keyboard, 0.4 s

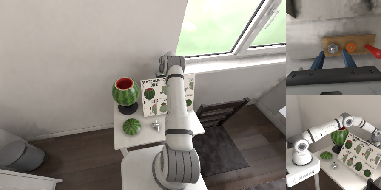R 169 746 791, 0 100 0, -98 0 -18, 50. Base. Head -10 50. Camera 837, 0 77 64, 100 0 0

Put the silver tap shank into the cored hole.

> d1 f9 w1
